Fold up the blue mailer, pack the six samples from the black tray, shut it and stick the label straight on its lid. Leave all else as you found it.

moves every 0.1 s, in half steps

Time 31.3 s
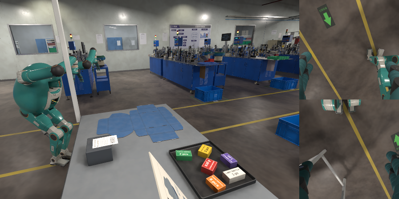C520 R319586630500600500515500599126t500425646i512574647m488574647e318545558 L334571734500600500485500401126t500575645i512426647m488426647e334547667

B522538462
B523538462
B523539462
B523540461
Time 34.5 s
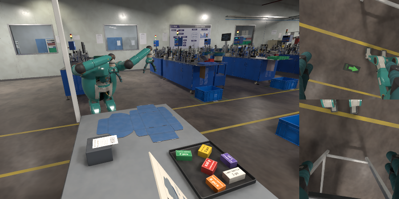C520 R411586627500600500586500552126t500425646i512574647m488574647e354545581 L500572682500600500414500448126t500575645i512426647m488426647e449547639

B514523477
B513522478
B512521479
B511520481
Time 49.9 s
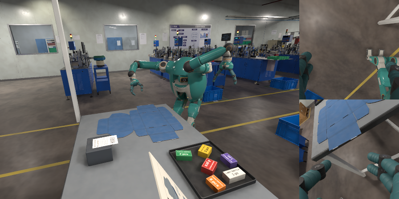C520 R468607601532558425411545498063t500459646i512540646m488540646e460557717 L637571534500600500420500560126t500575645i512426647m488426647e578547565

R467522479492514466500t500501499i500499500m500499500
R469522478492514469500t500501500
R469524475492514469500t500503500i500497500m500497500
R468524474492514466500t500505500i500496500m500496500e504574482
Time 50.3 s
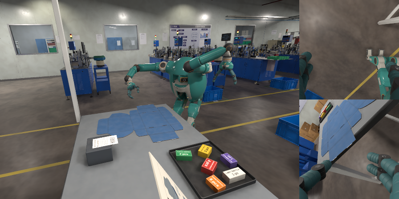C520 R462612596537545419425566503062t500460645i512539646m488539646e459568714 L637571534500600500420500560126t500575645i512426647m488426647e578547565

R468524474492514466500t500503500i500497500m500497500e508582481
R468526474493514468500t500505500i500496500m500496500e510578477
R471528472493514468500t500511498i500491499m500491499e512576473
R470522470491514467500t500503500i500498500m500498500e517572470
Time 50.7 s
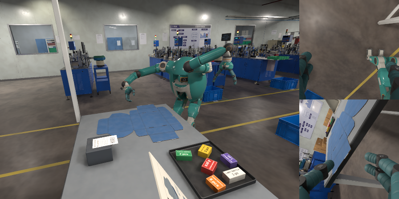C520 R455617590538531413444583506050t500466645i512534646m488534646e462585709 L637572534500600500420500560126t500575645i512426647m488426647e578547565

R470524470492514466500t500508498i500493499m500493499e521570464
R469526468493514468500t500497501i500500501m500500501e523566460
R471528467493514468500t500499501i500501501m500501501e525564456
R469526465493514468500i500500501m500500501e527558452
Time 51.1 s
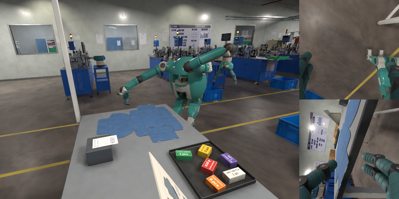C520 R448622583535517408467594505045t500469645i512531647m488531647e466600700 L637572534500600500420500560126t500575645i512426647m488426647e578547565

R471528464493514468500i500499500m500499500e529552446
R473526463491514467500t500505499i500496499m500496499e531544442
R474526465492514469500t500502500i500497500m500497500e530536440
R477522472495512474500t500505499i500496499m500496499e525524449
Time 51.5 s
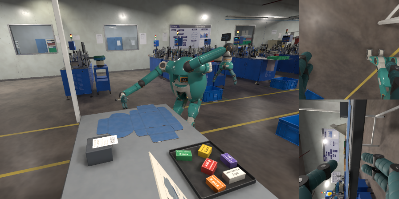C520 R442627576528504404491600501041t500471645i512529646m488529646e473609687 L637571534500600500420500560126t500575645i512426647m488426647e578547565

R484516479497508482500t500500501i500500501m500500501e517514465
R492506489498504491500i500499500m500499500e508506481
R498502497t500499500m500501500
Rt500499500
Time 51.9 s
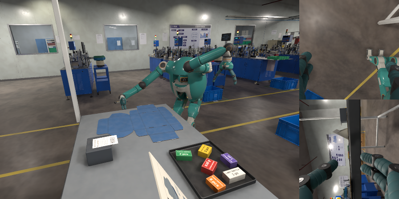C520 R440629573525500403500600500039t500471646i512528647m488528647e475611682 L637571534500600500420500560126t500575645i512426647m488426647e578547565

hold
hold
L500500497499500498500
L501498492496500495500
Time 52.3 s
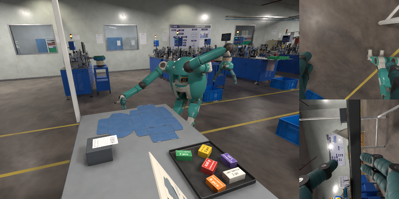C520 R440629573525500403500600500040t500471646i512528647m488529646e475611682 L638571534501600499420501560126t500575645i512426647m488426647e578547565

L501494484492502493500
Rm500499500 L500492477489502488500e497518500
L501488467486502485500e496530498
L499486458481504482500e497534500
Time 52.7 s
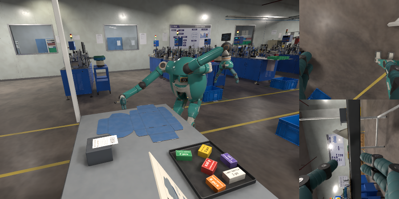C520 R440629573525500403500600500040t500471646i512528646m488528646e475612682 L638569528510599491421514560126t500575645i512426647m488426647e577551565

L496480451476508478500e494538502
L488478444474510475500e494544505
L476476438471512474500e494552505
L464468432468516474500e493554508
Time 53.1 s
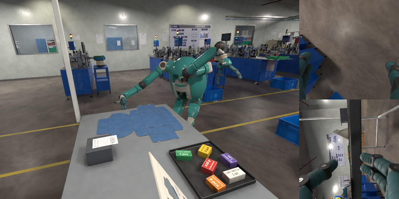C520 R440629573525500403500600500040t500471646i512528646m488528646e475611682 L635564515526591469431540561126t500575645i512426647m488426647e576559566

L449472428467520472500e494564509
L429472425464526472500e496568515
R500500500 L407478425464532472500e499574518
L381488431466536475500e500578523
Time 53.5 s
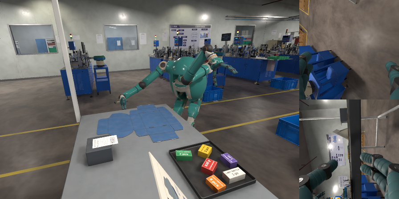C520 R440629573525500403500600500040t500471646i512528646m488528646e475611682 L618558498535573442455568559126t500575645i512426647m488426647e575574569

L356502440467544479500e502582526
L334514451470550483500e506582528
L323524467472556486500e512576526
L327522482477560490500e519564518
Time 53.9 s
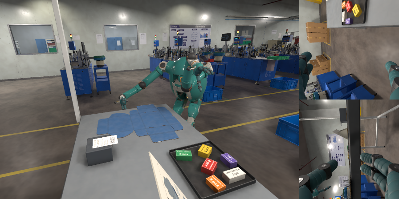C520 R440629573525500403500600500040t500471646i512528646m488528646e475611682 L581561488516555418487583554126t500575645i512426647m488426647e577591574

L342512495478562491500e525550506
L358502506481564492500e529538496
L366496518483566490500e533528488
L371494531482566489500e535522484
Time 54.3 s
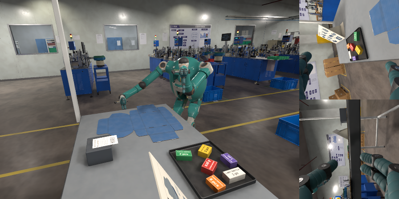C520 R440629573525500403500600500040t500471646i512528646m488528646e475611682 L549561490480544412516590541126t500575645i512426647m488426647e582599574

L373498544481568484500e537518480
L371496558479570478500e535510474
L368490571471574472500e533496468
L368486581461578461500e533482461
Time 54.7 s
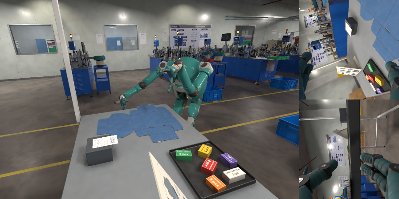C520 R440629573525500403500600500040t500471646i512528646m488528646e475611682 L520560504444536425547588508126t500575645i512426647m488426647e589601569

L373488587452580456500e534466455
L386502585450576453500e533456453
L405522580453572453500e533452453
L427542569458568457500e535454457
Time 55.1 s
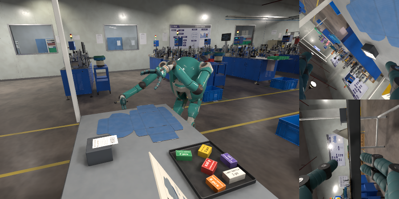C520 R440629573525500403500600500040t500471646i512528646m488528646e475611682 L496564523422538450562560450126t500575645i512426647m488426647e596593560

L447556557462562459500e536454461
L467566542467556462500e537452465
L485574526474550465500e538454467
L500574510479544468500e537456470
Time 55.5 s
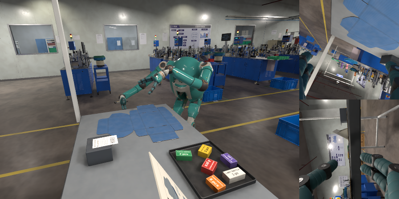C520 R440629573525500403500600500040t500471646i512528646m488528646e475611682 L490580532419552471548530418126t500575645i512426647m488426647e603583552

L513574498482538473500e538458474
L523566488486530478500e538458477
L530562480490524480500e536462481
L532558473494520482500e531468485
